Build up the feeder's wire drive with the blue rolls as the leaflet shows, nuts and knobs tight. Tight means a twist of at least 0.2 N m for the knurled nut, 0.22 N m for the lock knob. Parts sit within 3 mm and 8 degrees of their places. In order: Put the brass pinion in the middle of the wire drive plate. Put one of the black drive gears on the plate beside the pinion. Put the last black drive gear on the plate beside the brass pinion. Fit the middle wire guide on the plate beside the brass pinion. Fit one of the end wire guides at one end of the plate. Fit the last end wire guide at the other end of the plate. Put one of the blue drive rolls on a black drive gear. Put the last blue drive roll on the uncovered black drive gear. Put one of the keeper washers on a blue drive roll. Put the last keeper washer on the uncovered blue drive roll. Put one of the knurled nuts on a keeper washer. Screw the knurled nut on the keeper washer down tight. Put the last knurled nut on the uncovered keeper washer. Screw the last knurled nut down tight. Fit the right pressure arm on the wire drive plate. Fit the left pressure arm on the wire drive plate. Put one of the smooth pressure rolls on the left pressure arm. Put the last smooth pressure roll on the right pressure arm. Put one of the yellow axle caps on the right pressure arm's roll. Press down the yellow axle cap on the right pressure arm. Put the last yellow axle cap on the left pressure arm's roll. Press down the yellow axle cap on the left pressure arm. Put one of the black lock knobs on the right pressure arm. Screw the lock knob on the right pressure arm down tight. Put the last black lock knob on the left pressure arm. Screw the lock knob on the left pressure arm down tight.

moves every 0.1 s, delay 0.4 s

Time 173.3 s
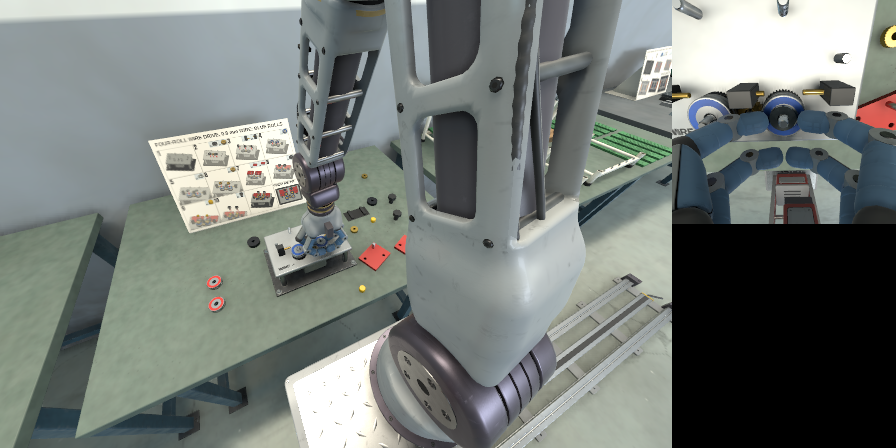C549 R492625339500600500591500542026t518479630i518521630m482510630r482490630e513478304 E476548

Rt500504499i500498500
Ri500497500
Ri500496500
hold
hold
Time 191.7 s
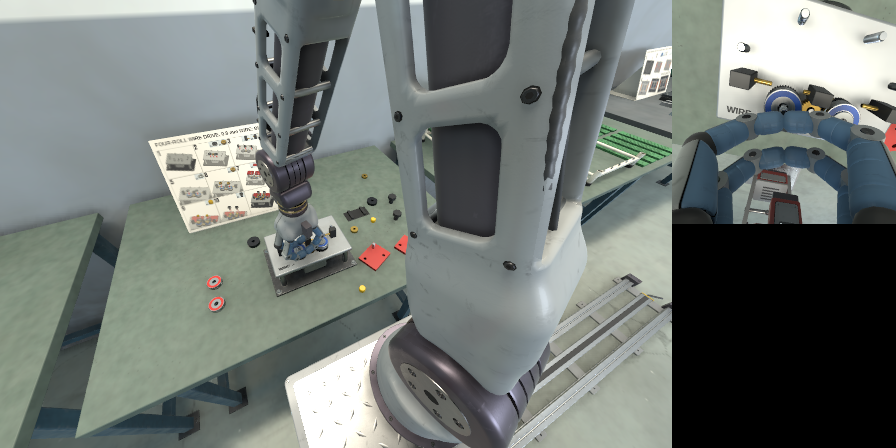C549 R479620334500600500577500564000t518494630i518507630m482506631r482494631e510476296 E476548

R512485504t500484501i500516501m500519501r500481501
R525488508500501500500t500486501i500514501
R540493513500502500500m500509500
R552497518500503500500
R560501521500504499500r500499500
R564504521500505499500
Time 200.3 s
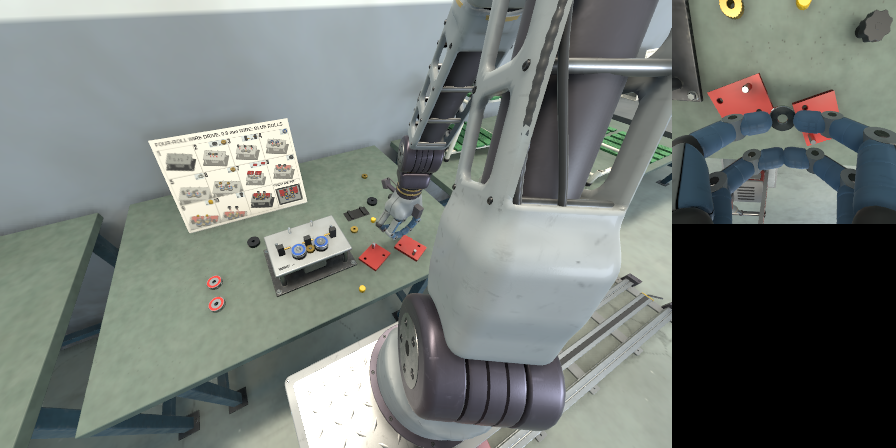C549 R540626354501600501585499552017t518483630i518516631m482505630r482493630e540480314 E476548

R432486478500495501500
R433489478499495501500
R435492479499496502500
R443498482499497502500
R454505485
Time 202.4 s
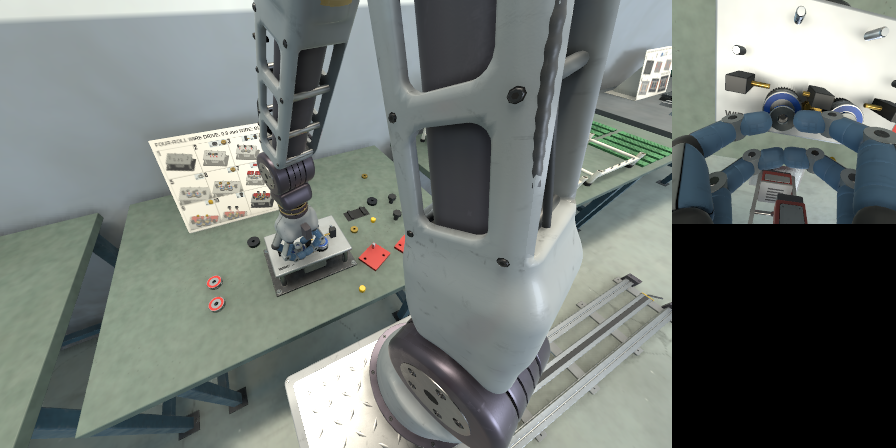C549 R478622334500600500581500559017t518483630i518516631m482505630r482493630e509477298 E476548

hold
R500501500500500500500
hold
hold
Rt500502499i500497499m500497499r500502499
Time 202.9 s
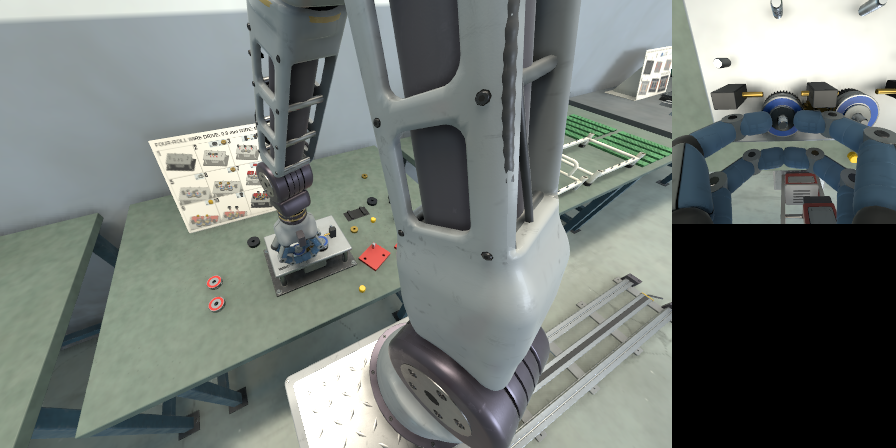C549 R478625333500600500591500542017t518483630i518516630m482505630r482493630e506478300 E476548

Rt500501500i500499500m500499500r500501500
Rt500499500i500501500m500501500r500499500
hold
Rt500498500i500502500m500501499r500499499
Rt500498500i500502500m500501499r500499499
Rt500495500i500505500m500505500r500495500
Rt500493500i500509500m500512500r500488500
Rt500495501m500514501r500488501
hold
Rt500499502
Rt500499501i500499500
Ri500498500r500499500
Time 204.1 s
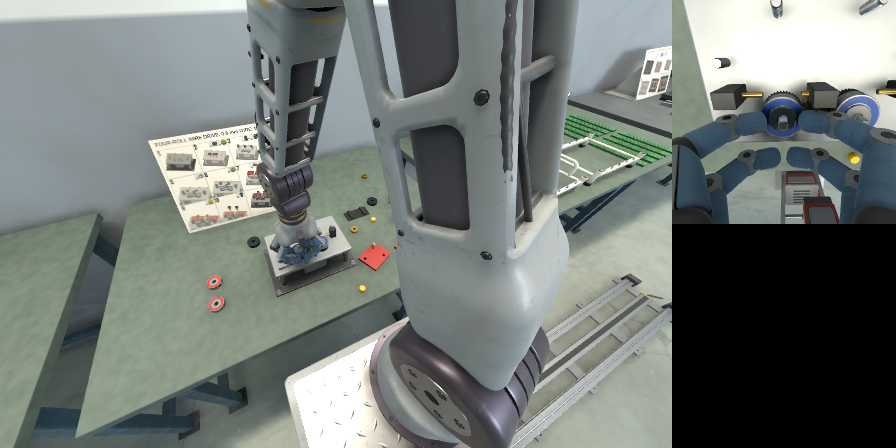C549 R478625333500600500591500542025t518479630i518520630m482509630r482489630e506479300 E476548

Ri500497500
R500500500i500497500
hold
hold
hold
R500499500t500501500
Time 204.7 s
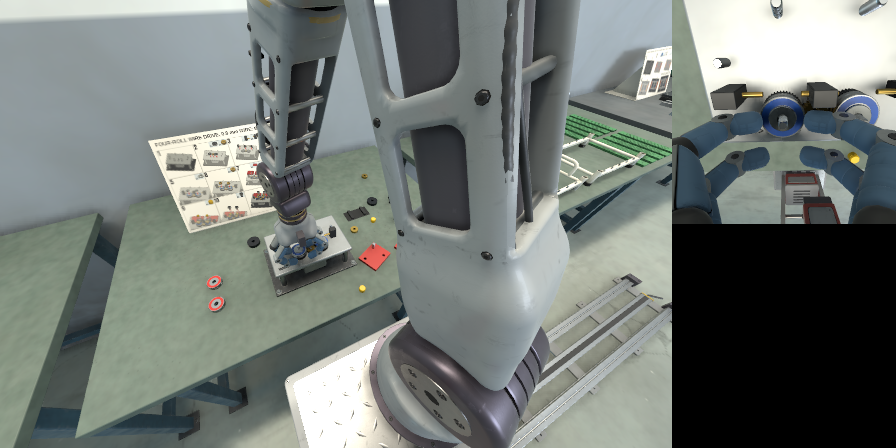C549 R478625333500600500591500542032t518475631i518524630m482522631r482478631e506478300 E476548

R500498500
R500495500
R500491500t500501500
R500484500t500502500
R500478500
R500476500
R500480500
R500487500
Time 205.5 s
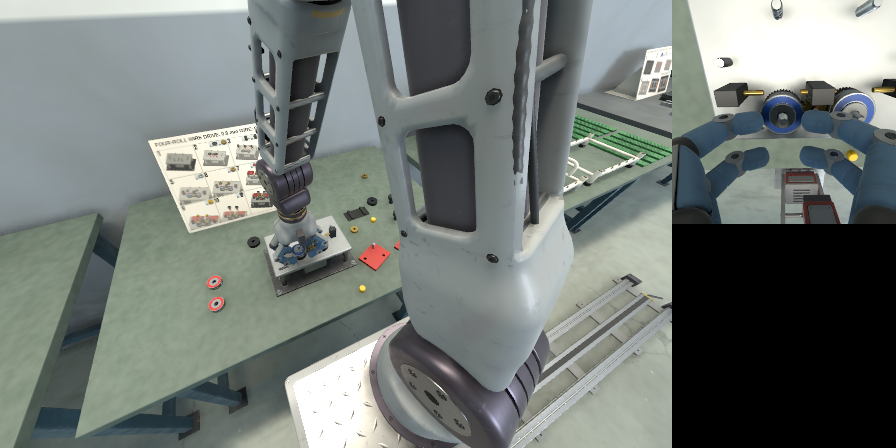C549 R478624333500600500591500542030t518476631i518522630m482522631r482478631e507478299 E476548

hold
hold
hold
R500500500
Re502502498
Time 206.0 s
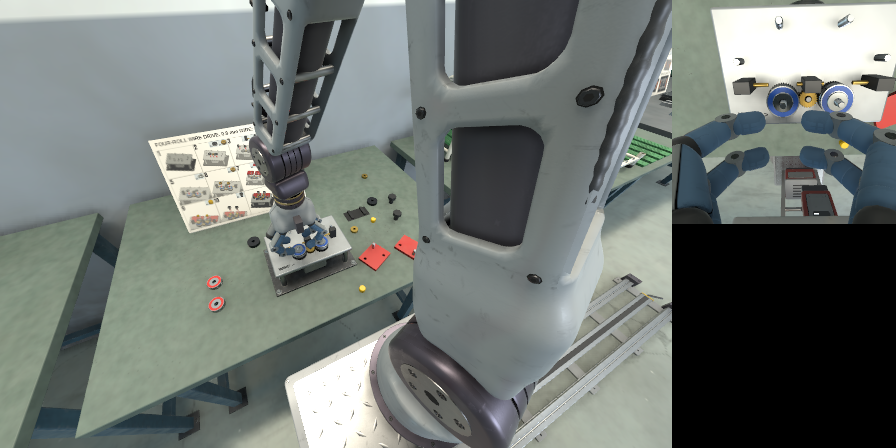C549 R478614333500600500591500542029t518477631i518522630m482522631r482478631e514474292 E476548

hold
Re506505494
R500498499e508507492
Re510510490
Re511510490
Re511513490
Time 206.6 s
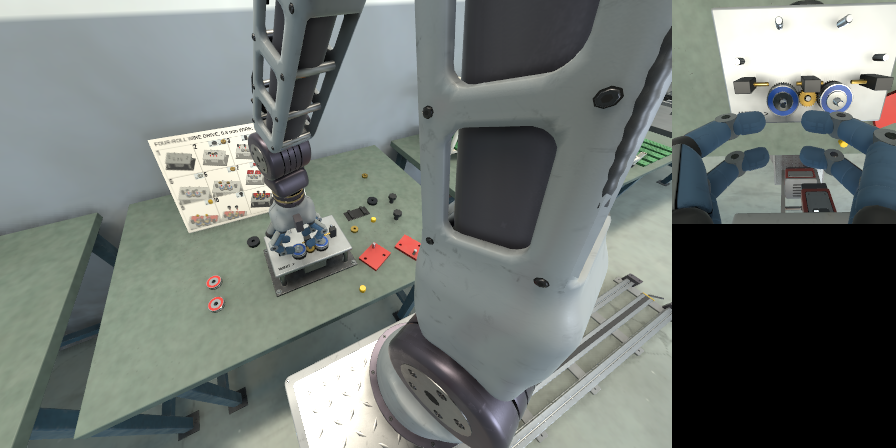C549 R478613333500600500591500542029t518477631i518522630m482522631r482478631e514473291 E476548

Re513515489
Re514517488
Re514518487
Re514519488
Re514520488
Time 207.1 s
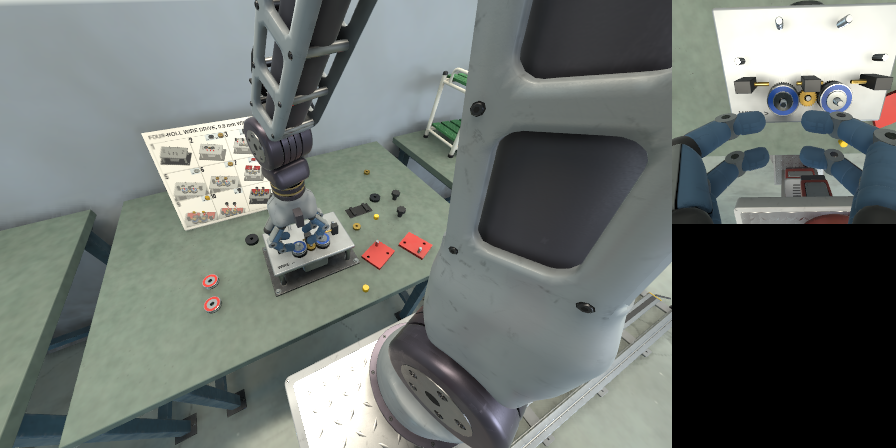C549 R479605330500600500591500542029t518477631i518522630m482522631r482478631e520471283 E476548

Re514521488
Re513522489
Re512522489
R500500500e511521490
Re510519492
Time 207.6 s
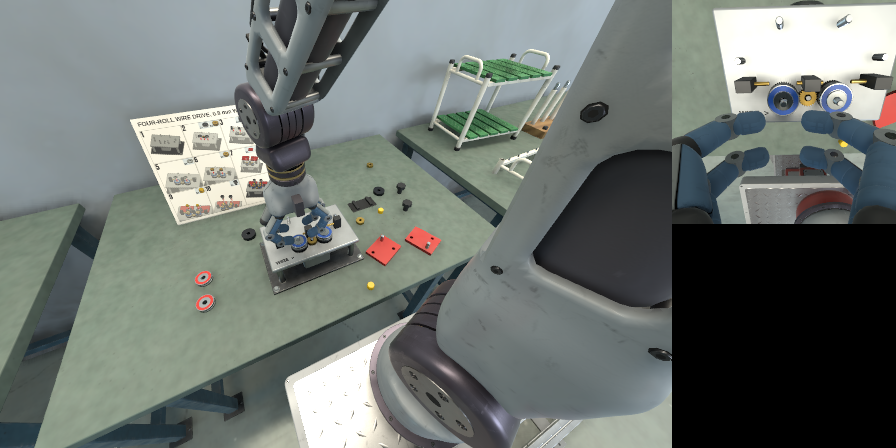C549 R481595326500600500591500542029t518477631i518522630m482522631r482478631e529470274 E476548

Re508518493
Re507516494
Re506514495
Re504511496
R500501500
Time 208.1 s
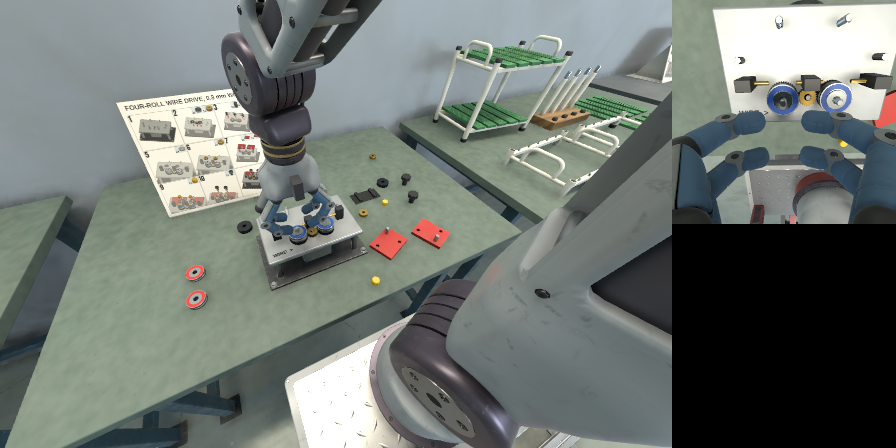C549 R482583323500600500591500542029t518477631i518522630m482522631r482478631e536468266 E476548

Re501505499
hold
hold
hold
hold
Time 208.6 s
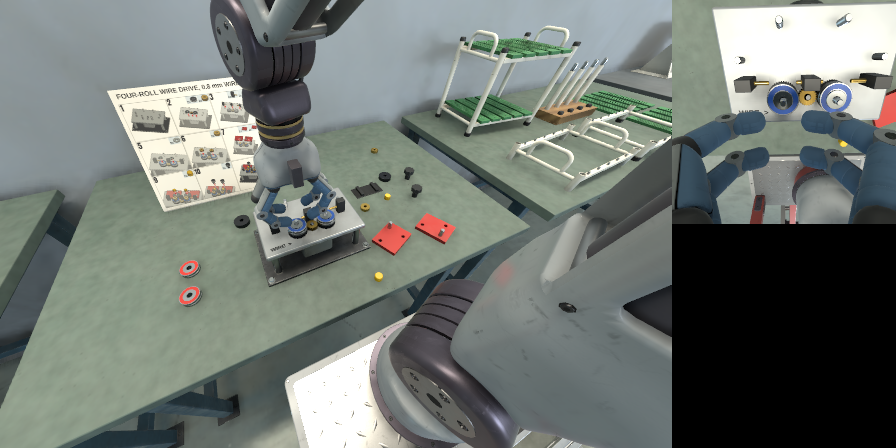C549 R482576322500600500591500542029t518477631i518522630m482522631r482478631e540468262 E476548

Ri500500501r500499501
Rt500494506i500507507m500507506r500493507
Rt500478515i500523516m500524516r500476516
Rt500463516i500536516m500536516r500464516
Rt500458508i500538509m500539509r500461508
Ri500526501m500527501r500473501
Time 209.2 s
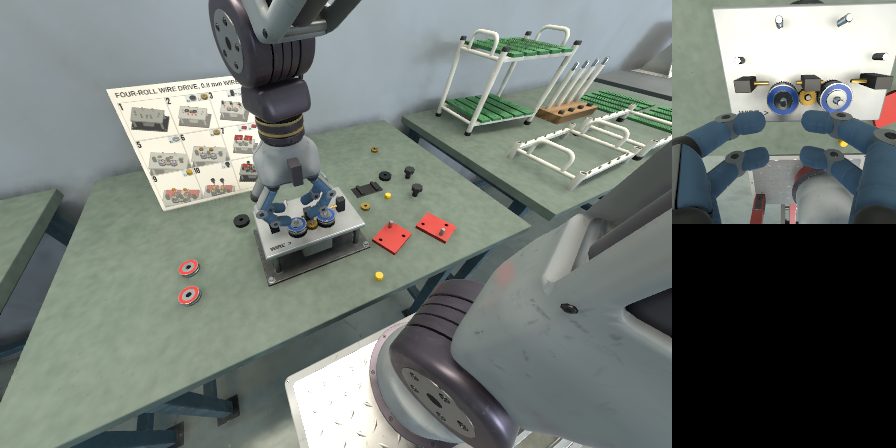C549 R482576322500600500591500542029t518477631i518522630m482522631r482478631e540468262 E476548

Rt500486498i500516498m500517498r500484498
Rt500495499
hold
R501500501t500506500i500498500m500498500r500502500
R503499505t500510500i500493500m500494500r500506500
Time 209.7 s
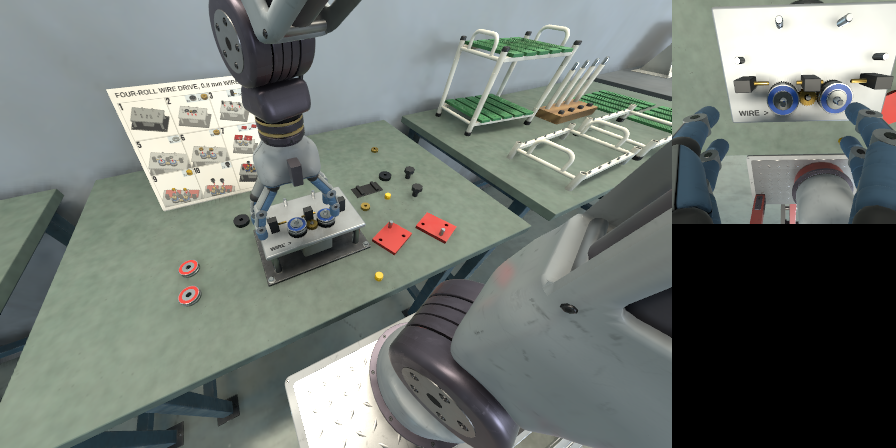C549 R482576322500600500591500542123t518429647i518568648m482569648r482431648e540468262 E476548

R505498511500499500500t500512500i500490500m500491500r500509500
R509498520501497500500t500509500i500490500m500490500r500510500
R513498528501494499500t500507500i500490500m500490500r500510500
R517498537502488498500t500505500i500490500m500489500r500510500
R520499544502482498500t500504500i500489500m500489500r500511500
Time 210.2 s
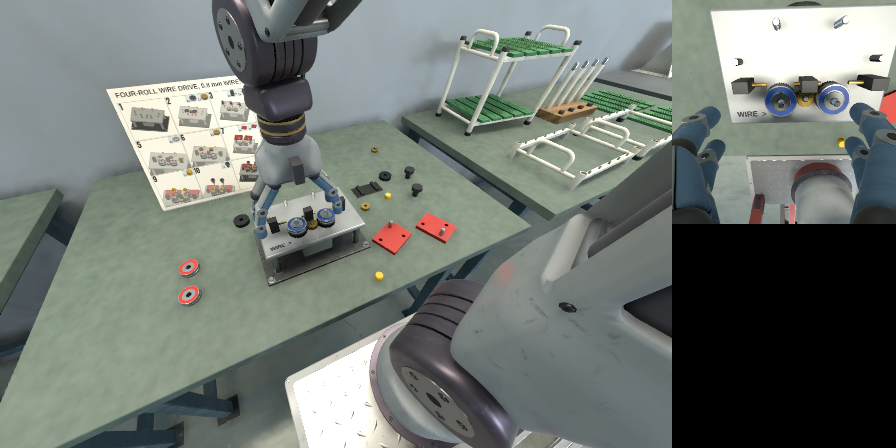C549 R483576323500600500591500542122t518432647i518570647m482571647r482430647e540468262 E476548

R523500549503476497500t500505500i500489500m500489500r500511500
R523501551503473496500t500506500i500489500m500489500r500511500
R523502551503471496500t500507500i500489500m500489500r500511500
R523503551503471496500t500508500i500488500m500489500r500511500
R524504551503471495500t500508500i500488500m500489500r500511500
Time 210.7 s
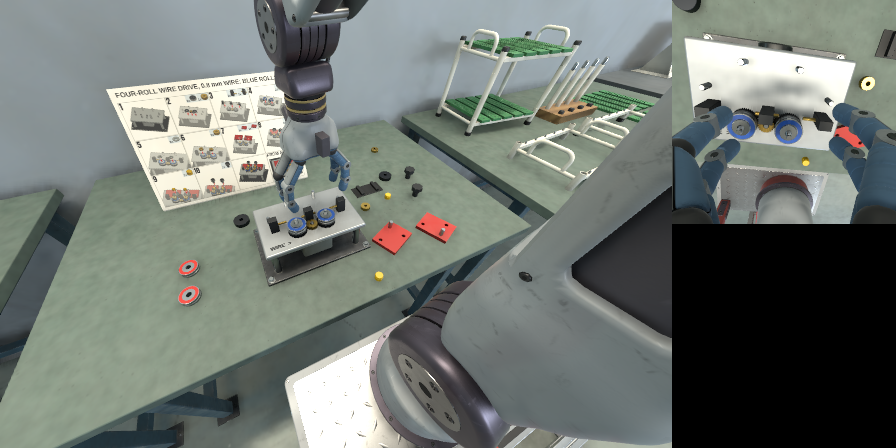C549 R491575340501600502581498559091t518445647i518552647m482552647r482448647e535468267 E476548

R523504551503471495500t500508500i500488500m500488500r500512500
R523505551502471494500t500508500i500489500m500488500r500512500
R523505551502471494500t500509500i500495500m500495500r500505500
R523507551502471494500t500510500i500496500m500495500r500504500
R523507550502472494500t500510500
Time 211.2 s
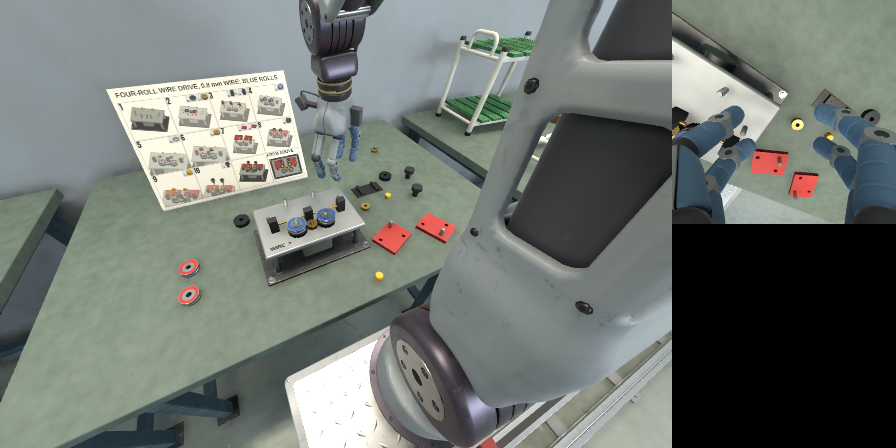C549 R503576366505600507542491590062t518456647i518535647m482536647r482464647e530469281 E476548

R523508550501472493500t500506500
R523508550501471493500t500502499i500497499m500497499r500503499
R523509550501471493500t500502500i500500499m500500499r500501500
R523510550501472493500t500502500
R523511550500472492500i500501500m500501500
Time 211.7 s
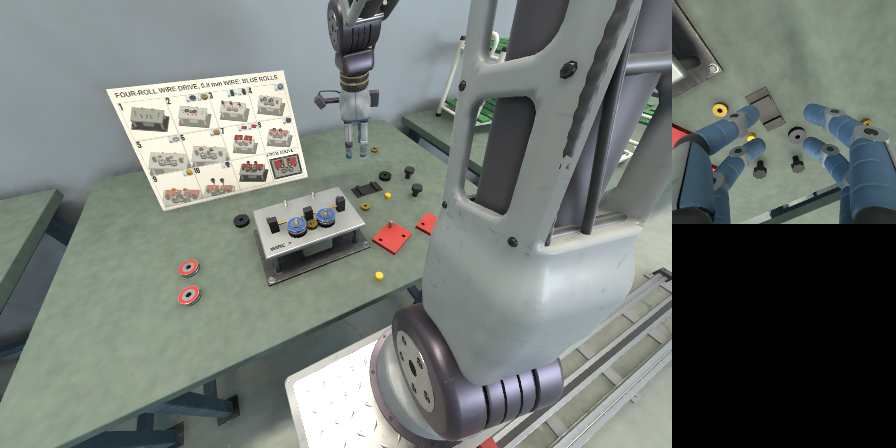C549 R513579389509599512498488599041t518470647i518527647m482527647r482473647e528474299 E476548

R522512550500472492500
R522514549500473492500
R522515548500475492500
R521516545500480493500
R518517540500486495500
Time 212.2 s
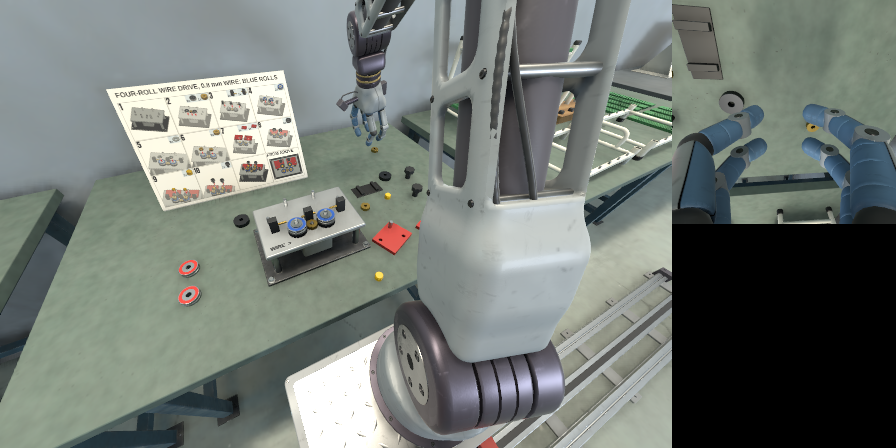C549 R525583414513598518450491586036t518474647i518526646m482526646r482474647e529482318 E476548

R515517532500492497500
R510516523501496499500
R506514512
R502512505
R500507501
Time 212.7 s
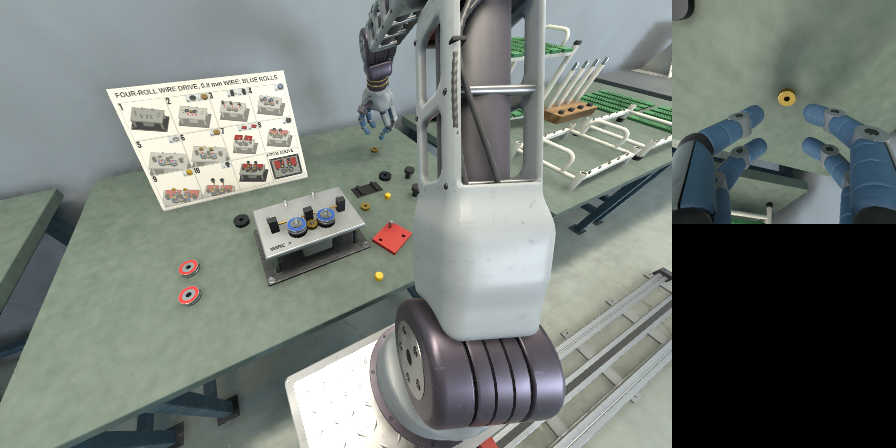C549 R535591438516596522421499561036t518474647i518526646m482526646r482474647e531495336 E476548

hold
hold
hold
R500503499
R500506499
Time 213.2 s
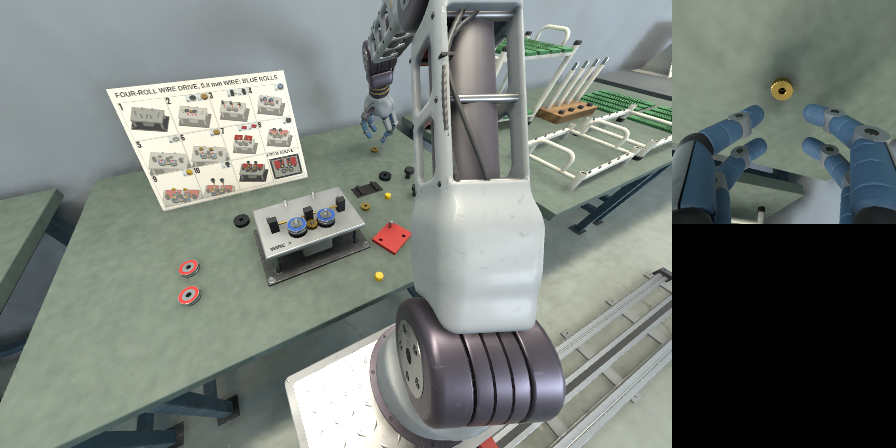C549 R538598444516596523419500558036t518474647i518526646m482526646r482474647e532501342 E476548

R500510499
R499513500
R499515500
R500516500
R501514500
R500512500
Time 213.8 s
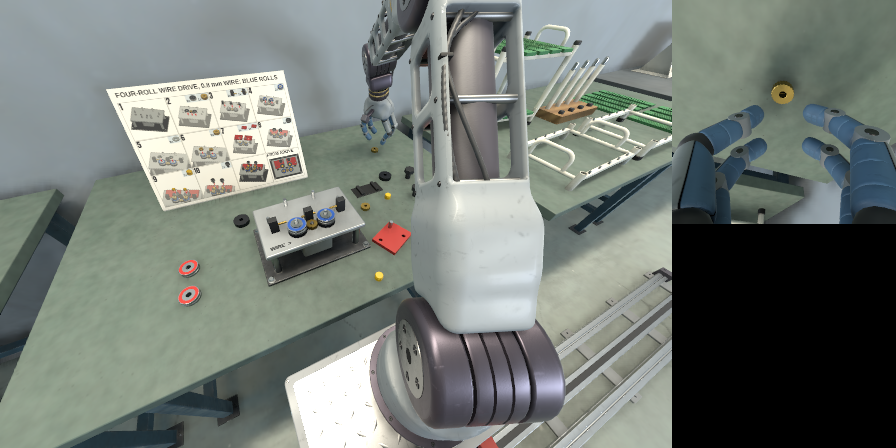C549 R538599444516596523419499558036t518474647i518526646m482526646r482474647e532501343 E476548

R500509500
R500506500
R500504500
hold
hold
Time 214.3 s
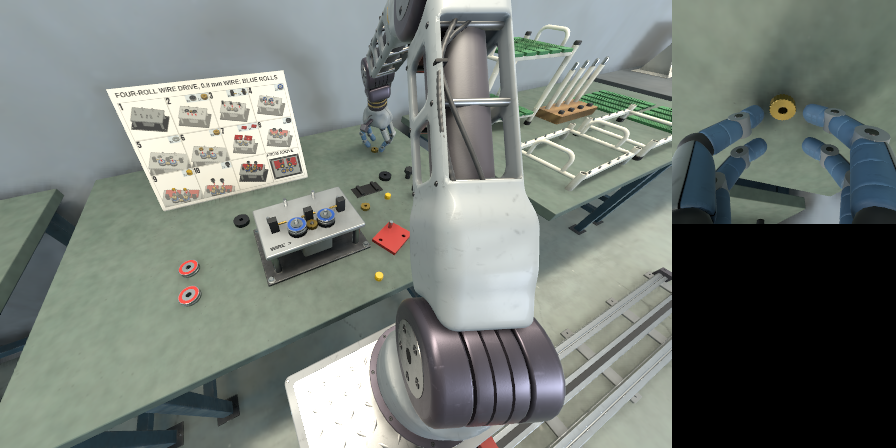C549 R538607444516596523419500558036t518474647i518526646m482526646r482474647e532503345 E476548

Rt500502500m500499501r500503500
Rt500506500i500496501m500495501r500506500
Ri500492501m500492500
Rt500506500i500494501m500494500r500506500
Rt500506500i500494500m500494500r500505500
Rt500507498i500490497m500491497r500509497
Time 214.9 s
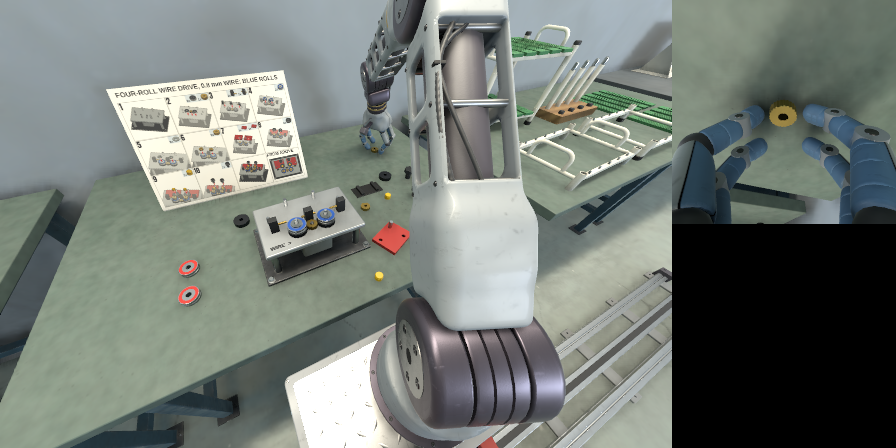C549 R538608444516596523419500558035t518475647i518526646m482526647r482475647e532504346 E476548

Rt500515493i500477490m500478490r500521490
Rt500520490i500469485m500473486r500527486
Rt500513494i500479491m500489495r500511495
Rt500505498i500490497m500503502r500497502
hold
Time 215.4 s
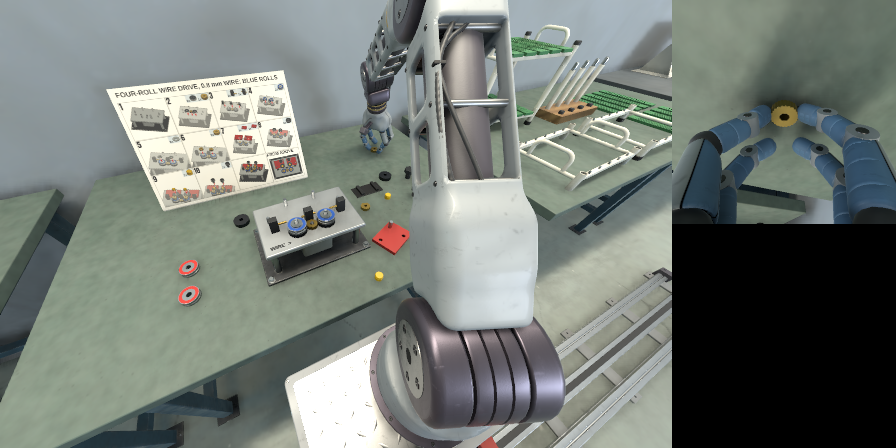C549 R538608444516596523419499558021t518482647i518519647m482514645r482486645e532504346 E476548

hold
hold
hold
hold
R500499500
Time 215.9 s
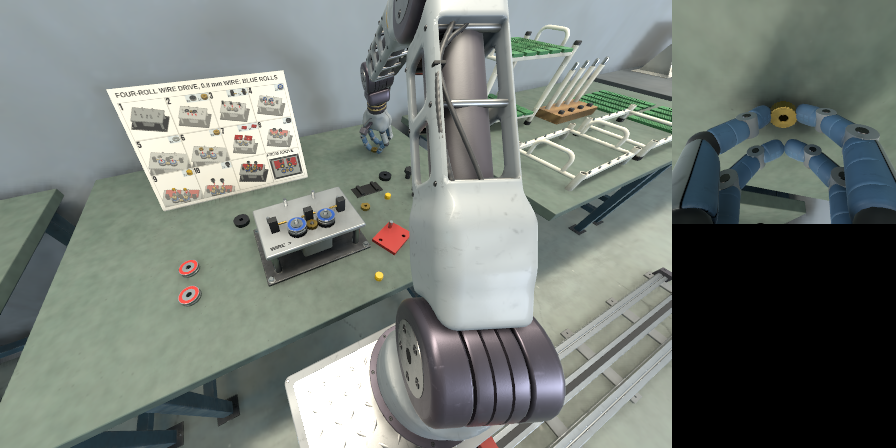C549 R538609444516596523419499558020t518482646i518518646m482508643r482492643e532504346 E476548

R500497500
R500491499
R499485496500499500500
R494480487499497500500
R489479475498494500500
R484475461497486500500
R480474451495477500500
R477474444494470500500t500509497i500488496m500498499r500503499
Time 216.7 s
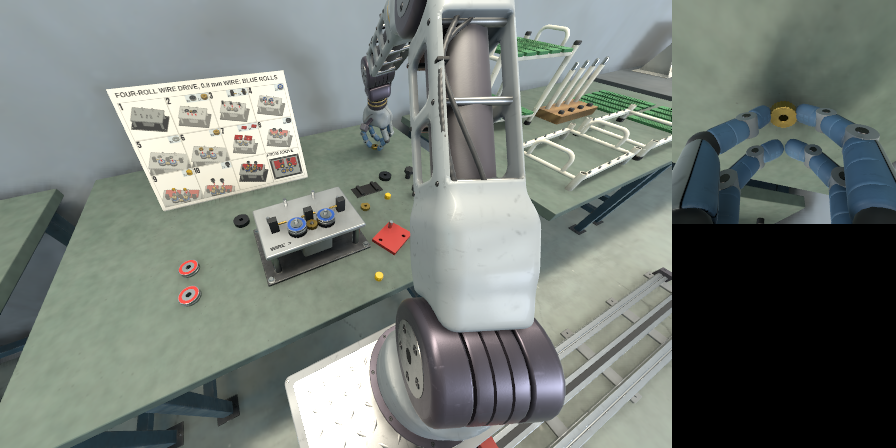C549 R538605443516596523419499558021t518482646i518518646m482508643r482492643e532502344 E476548

R476476442494467500500t500510497i500485495m500495498r500505498
R476477441495466501500t500512496i500483494m500493497r500507497
R475478441495466501500t500513495i500481492m500493496r500507496
R475479440496465501500i500481492m500493496r500507496
R475480440497465502500t500514495i500480492m500492497r500508497
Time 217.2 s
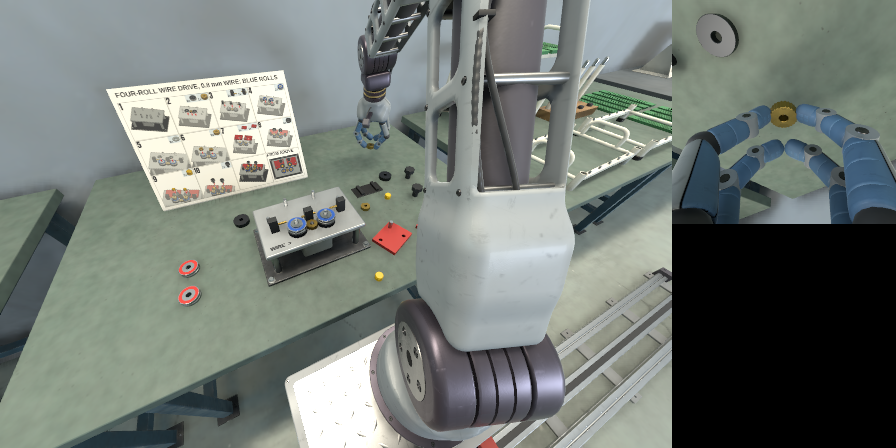C549 R528592421508597521404502527020t518482646i518518646m482507643r482493643e531488327 E476548

R475482439498465503500i500481493m500493497
R475483439499465503500
R475483439500466503500t500512496i500482494m500494498r500506498
R474484439501466503500t500511496i500484494m500496498r500504498
R474486438502466503500t500509497i500485495m500498499r500502499
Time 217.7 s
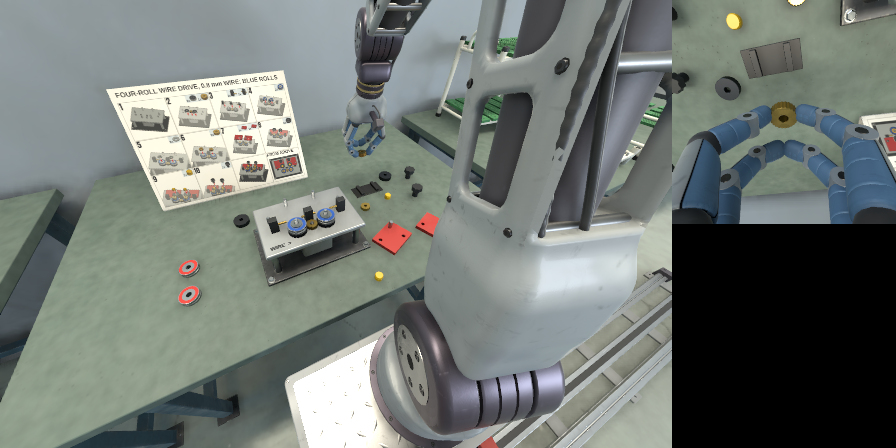C549 R517583394496598517404501474019t518482646i518518646m482506642r482494642e531474301 E476548

R474487438503466504500t500508497i500488496m500499500r500500499
R474490439503469504500t500507498i500489497m500501501r500499501
R475493442503474504500i500490497m500502501r500498501
R479499450502482503500t500506498i500490497
R484504461501490502500i500491497m500502501r500498501
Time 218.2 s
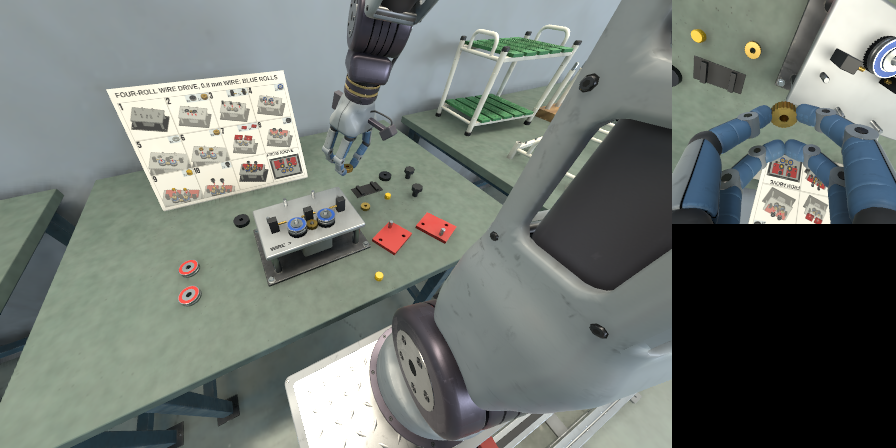C549 R504575363483598513434498425019t518483647i518518647m482506643r482494643e534469274 E476548

R489510477t500505498i500493498m500503501r500497501
R495512489499498500500m500503501r500497501
R498509497t500504499i500494498
R500503499i500493498
hold
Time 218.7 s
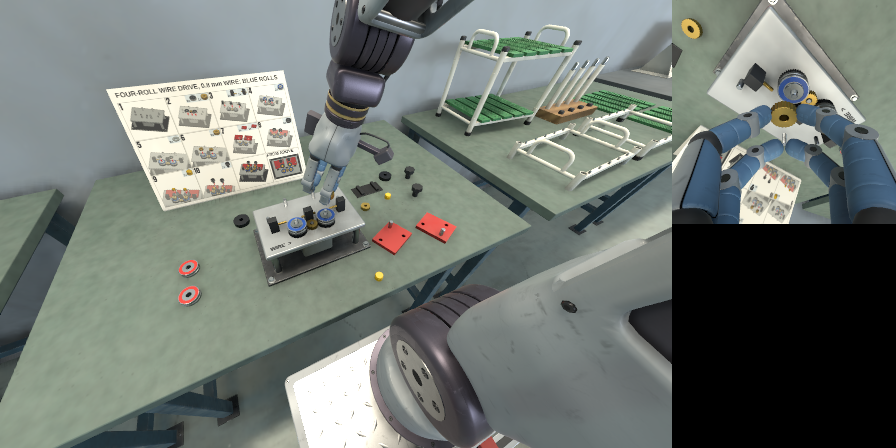C549 R493573337474596510467501406020t518482647i518519647m482509644r482491644e542469253 E476548

Rt500505498
hold
R500501500
R500502500
R500504501
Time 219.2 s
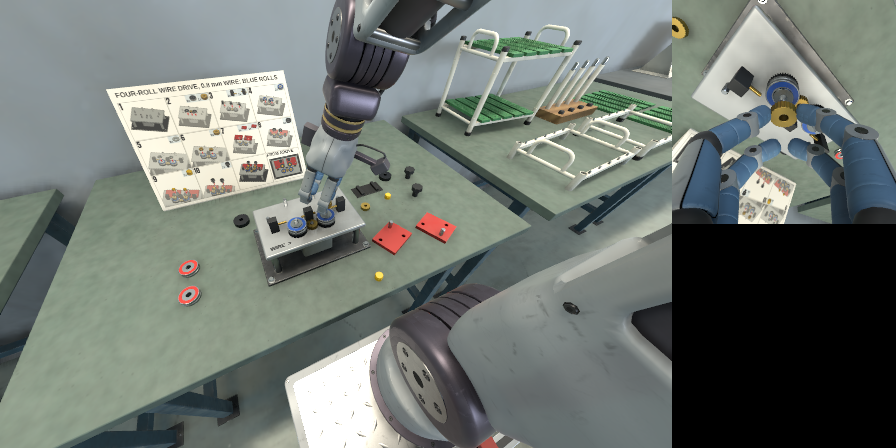C549 R492576334473596509469500405021t518482647i518519647m482511645r482489645e542469253 E476548

R500505501
R500506500500496500500
R500506499500490500500
R500506498500484500500
R500506498500482500500
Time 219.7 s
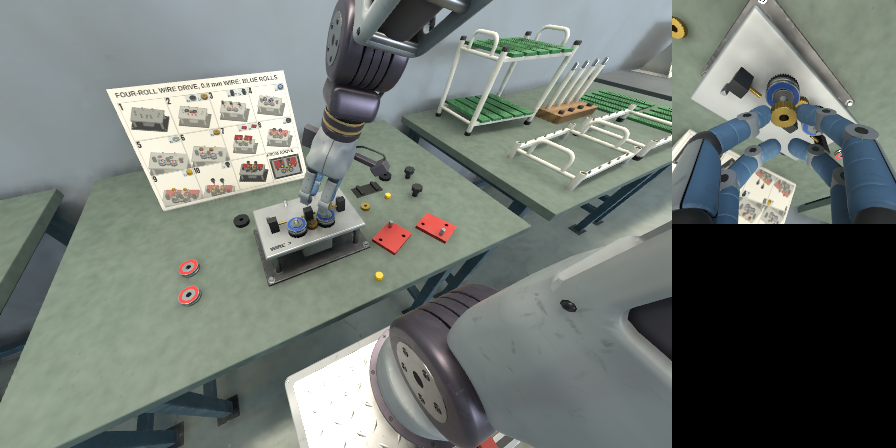C549 R492577334473596509469500405021t518482647i518519647m482511645r482489645e542469254 E476548

R500505499500485500500
R500504500500492500500
R500502500500499500500t500506498i500493498m500499500r500501500
R500501500500504500500
R500501501500512500500i500492497m500498499
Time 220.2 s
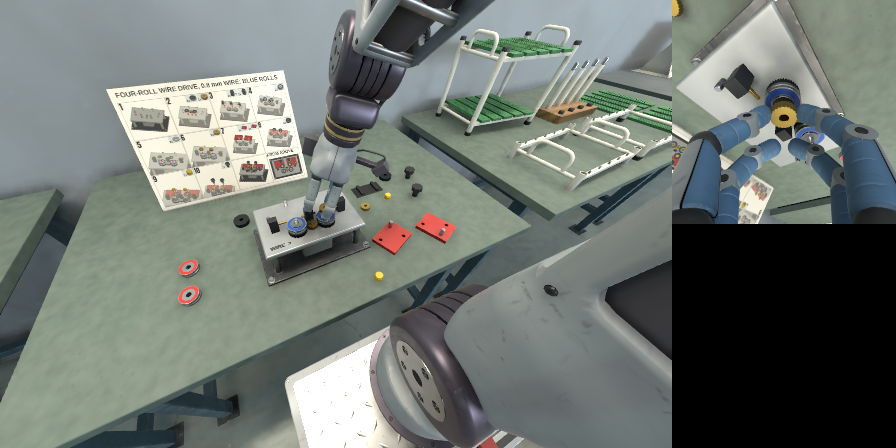C549 R492580333472596503490500401021t518482647i518519647m482511645r482489645e540469257 E476548

R500501502500523500500t500507498i500491497m500498499r500502499
R500501502500534500500i500490497m500498499r500502499
R501500503500540501500t500508498i500489497m500497499r500503499
R501500503500542501500t500508497r500503499
R502500503500542501500i500490497m500499500r500501500
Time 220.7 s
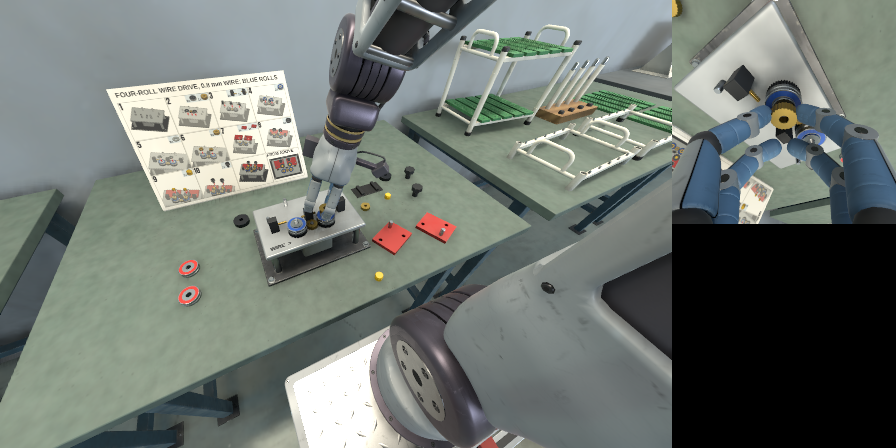C549 R492581333472596504483500401020t518482647i518518647m482510644r482490645e539469258 E476548

R502500503500541500500t500506498i500491498m500502501r500499501
R502500502500540500500i500493498r500497501
R503500502500541500500t500504499i500494498m500504501r500496501
R503500501500541501500
R503501501500542501500
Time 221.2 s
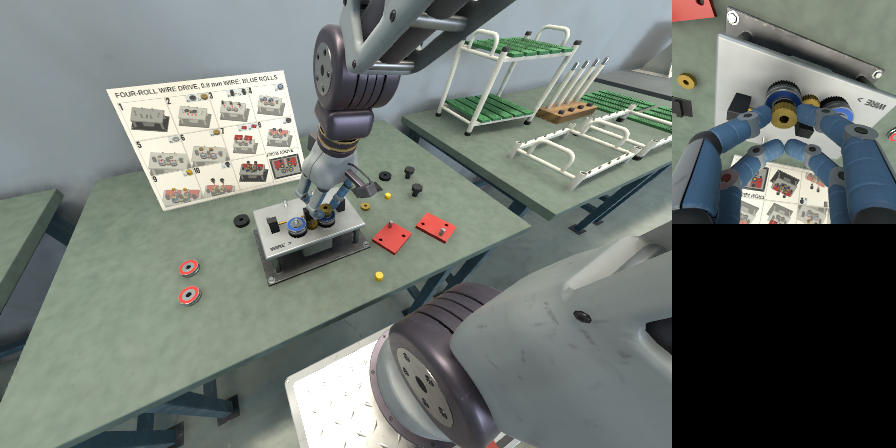C549 R493581335480596519430500429020t518483647i518518647m482508644r482492644e543469253 E476548

R503500500500544501500
R504500500500548500500
R505500499500552500500
R504501498500556500500t501505498i500492498m500499500r500501500
R504501497500559501500t501506497m500498499r500502499
